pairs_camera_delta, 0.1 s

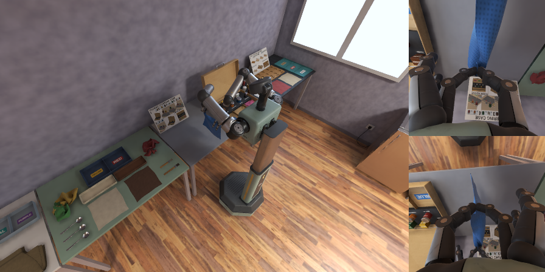R 154 -118 1795, -9 57 82, -73 52 -44, 0, tips 0 -9 143, 23 77 145, 0 4 144, -23 78 145. L 5 -254 1915, -5 60 80, -72 54 -45, 0, tips 0 8 143, 23 -77 145, 0 -5 144, -23 -77 145. Base. Camera 1618, -1 -65 -76

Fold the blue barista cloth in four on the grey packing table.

R: position x=+4 y=+1 z=-1 rotation rx=+0.1 ry=+0.6 rz=+0.5 thumb thumb_x=+0 thumb_y=+16 thumb_z=-8 index index_x=+0 index_y=+1 index_z=+0 middle middle_x=+0 middle_y=-23 middle_z=-14 ring ring_x=+0 ring_y=+0 ring_z=+0 | L: position x=+0 y=+2 z=-1 rotation rx=-0.5 ry=+0.4 rz=+0.3 thumb thumb_x=+0 thumb_y=-15 thumb_z=-8 index index_x=+0 index_y=+0 index_z=+0 middle middle_x=+0 middle_y=+24 middle_z=-15 ring ring_x=+0 ring_y=+0 ring_z=+0
